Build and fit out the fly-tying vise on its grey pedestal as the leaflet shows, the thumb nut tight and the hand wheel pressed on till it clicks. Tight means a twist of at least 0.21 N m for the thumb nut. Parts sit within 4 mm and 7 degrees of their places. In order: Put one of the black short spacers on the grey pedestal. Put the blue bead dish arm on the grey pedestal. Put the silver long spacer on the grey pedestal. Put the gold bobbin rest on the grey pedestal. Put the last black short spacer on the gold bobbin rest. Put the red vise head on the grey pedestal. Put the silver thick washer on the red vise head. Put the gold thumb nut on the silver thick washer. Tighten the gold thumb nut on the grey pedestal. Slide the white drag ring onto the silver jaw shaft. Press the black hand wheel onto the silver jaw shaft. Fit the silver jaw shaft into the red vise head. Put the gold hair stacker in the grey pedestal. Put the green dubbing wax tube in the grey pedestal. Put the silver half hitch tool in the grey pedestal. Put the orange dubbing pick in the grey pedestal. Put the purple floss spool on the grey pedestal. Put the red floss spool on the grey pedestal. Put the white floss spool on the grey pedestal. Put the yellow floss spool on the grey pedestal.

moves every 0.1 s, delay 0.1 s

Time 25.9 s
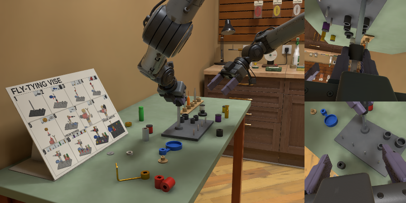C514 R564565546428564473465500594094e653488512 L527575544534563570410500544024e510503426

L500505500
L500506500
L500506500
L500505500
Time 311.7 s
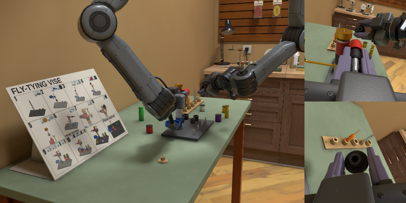C514 R556570583467532589543421545042e640515540 L530565534542500591591500458019e464498460

R492495487509495490500e495502482
R491497485509494490500e495502481
R489497484509494490500e494502481
R489497484508495490500e493502481
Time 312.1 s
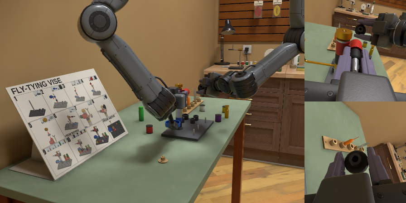C514 R553568577464525590526410536042e638516532 L530565534542500591591500458019e464498461

R489497484508495490500e493501481
R489498484509495491500e493500481
R490499483509494491500e493500482
R490498483509494490500e494499483
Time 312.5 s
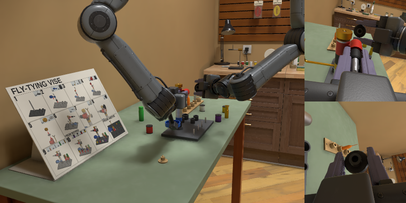C514 R548566569461519590510404524042e635517524 L530565534542500591591500458019e464498460

R489498484509495490500e493499483
R488499484508495490500e492499484
R487499484506496492500e491498483
R486499484505497494500e490497482
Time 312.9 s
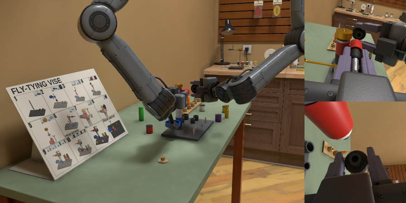C514 R543566562455513589493401511042e632516516 L530565534542500591591500458019e464498460

R486499486503498497500e489497482
R489500490e491497484
R494500494
R497500497e499498491
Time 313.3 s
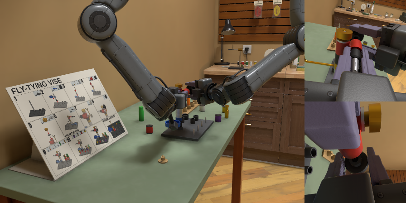C514 R538565556453511588487401506042e627515508 L530565534542500591591500458019e464498461

R499500498
R500500497
Re500499496
hold
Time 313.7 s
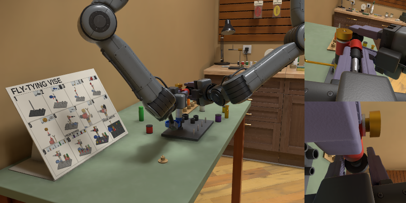C514 R537565554453511588487401506042e627514506 L530565534542500591591500458019e464498460

hold
hold
R499500500
R499499498e500498495
R498498497
